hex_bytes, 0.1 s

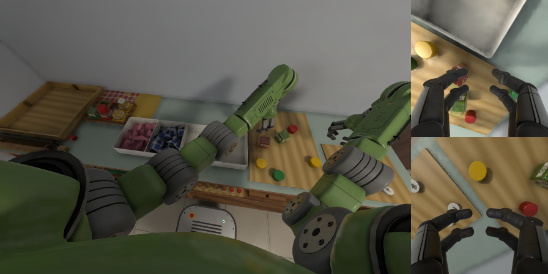R 600 535 325, 0 100 0, -72 0 69, 22, tips 18 -19 130, 18 19 130, -18 18 131, -18 -18 130. L 262 543 418, 0 100 -1, -32 1 95, 42, tips 19 29 146, 18 -29 146, -18 -28 147, -18 29 147. Base. Head 9 57. Camera 667, 0 84 54, 100 0 0

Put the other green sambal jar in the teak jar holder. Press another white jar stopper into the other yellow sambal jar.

800800800800800800D3A800800800800800800800800800800800800800800800800800800AB5800800800800800800800800800800800800800709800800800
